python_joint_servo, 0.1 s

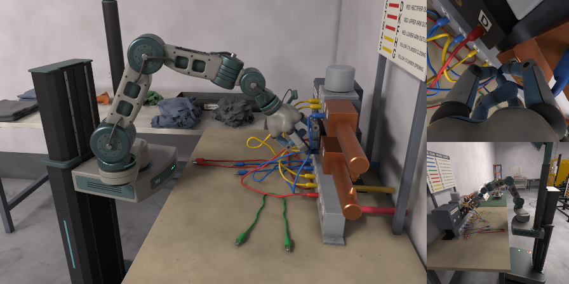R joints 66 -89 19 95 2 28 92, 641 56 166, 58 22 -78, 34 -94 -1, 3, tips 0 -14 159, 25 0 157, 0 7 155, 23 0 98. Torso joints 555. Base. Camera 758 -962 601, -35 86 -38, 93 36 -2
arm.servo_j([1.148, -1.548, 0.332, 1.660, 0.029, 0.481, 1.600])
arm.gripper.move(0.003)
arm.move_thumb(0.000, -0.014, 0.159)
arm.move_index(0.025, 0.000, 0.157)
arm.move_middle(0.000, 0.007, 0.155)
arm.move_ring(0.023, 0.000, 0.098)
torso.move(0.555)
base.move(0.000, 0.000, 0.000)

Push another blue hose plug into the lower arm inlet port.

arm.servo_j([1.134, -1.531, 0.346, 1.641, 0.024, 0.483, 1.600])
arm.gripper.move(0.000)
arm.move_thumb(0.000, 0.000, 0.151)
arm.move_index(0.027, 0.000, 0.157)
arm.move_middle(0.000, -0.001, 0.151)
arm.move_ring(0.023, 0.000, 0.099)
